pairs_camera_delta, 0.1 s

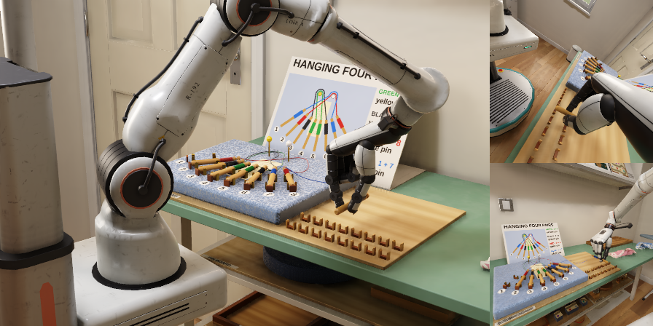R 214 83 1648, -7 97 25, -77 -21 60, 0, tips 21 51 176, 23 81 178, 9 64 89, -14 61 80, -31 60 72. Camera 713, 0 -94 -33

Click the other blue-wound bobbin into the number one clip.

position x=-8 y=-33 z=+1 rotation rx=-0.1 ry=-0.1 rz=+0.2 thumb thumb_x=+2 thumb_y=+15 thumb_z=-5 index index_x=+2 index_y=-15 index_z=-5 middle middle_x=+0 middle_y=+0 middle_z=+0 ring ring_x=+0 ring_y=+0 ring_z=+1 little little_x=+1 little_y=+0 little_z=+0
